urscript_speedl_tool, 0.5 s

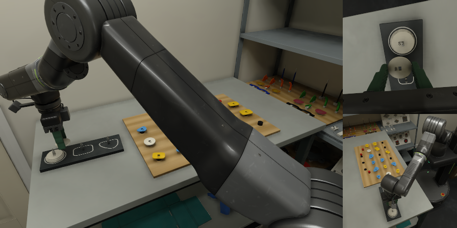R -367 441 567, 1 100 0, -36 0 93, 45. Base. Camera 519, -1 52 85, 100 2 0

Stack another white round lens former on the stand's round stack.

speedl(in_tool([0.069, 0.018, 0.025, 0.00, 0.00, 0.00]), a=5)
rq_move(160)
set_base([0.000, 0.000, 0.000])
